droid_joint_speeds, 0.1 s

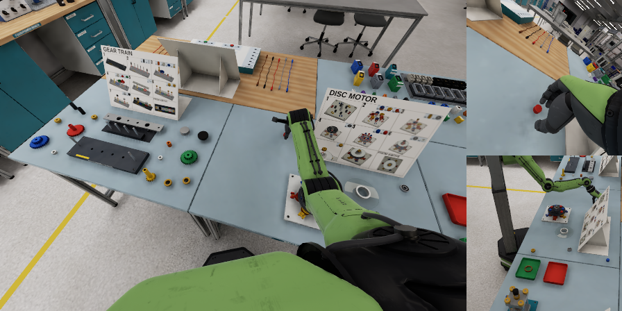R joints 30 19 66 -63 28, 633 -370 39, 0 0 -100, 84 -54 0, 36, tips 15 21 125, 24 72 126, 6 72 125, -10 40 66. Torso joints 751. Base. Head -10 56. Camera 120 -13 694, 55 -10 -83, -18 -98 0

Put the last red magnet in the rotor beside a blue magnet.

[0.18, -0.03, -0.45, 0.26, -0.09, 0.62, 0.000, 0.000, 0.000, 0.000, 0.000, 0.000, 0.000, 0.000, 0.000, 0.000, 0.000, 0.000, 0.000, 0.000, 0.000, 0.00, 0.00, 0.00]
